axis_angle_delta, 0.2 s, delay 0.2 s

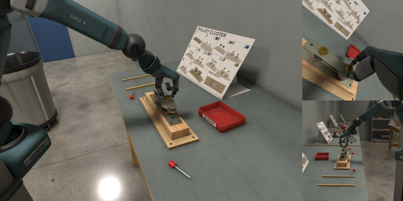R 324 -508 135, 0 0 -100, 44 -90 0, 11, tips 15 28 124, 15 64 126, 7 44 67. Base. Camera -323 -593 505, 84 20 -51, 19 -98 -7

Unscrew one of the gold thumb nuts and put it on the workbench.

position: -0.1 0.0 0.0; gripper: 0.9; thumb: 0.0 -0.2 0.0; index: 0.0 0.2 0.0; middle: 0.0 0.1 -0.2
base: 0.0 0.0 0.0
